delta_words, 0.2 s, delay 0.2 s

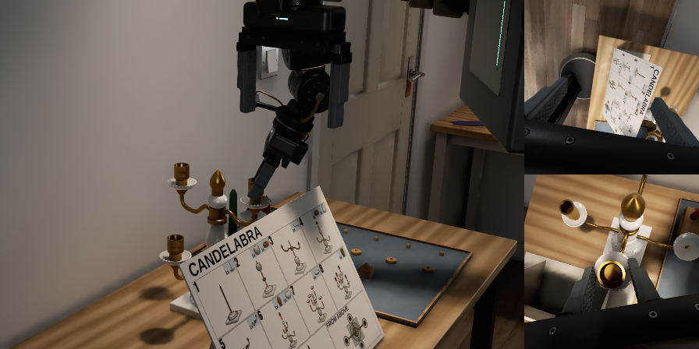R 3 443 1295, -44 90 3, 6 0 100, 43. L 39 199 872, 0 100 0, -83 0 55, 110. Camera 1507, 1 31 95, 100 -3 0

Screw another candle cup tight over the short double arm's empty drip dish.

R away 1 ccw 2 tipright 11 close 4 L right 0
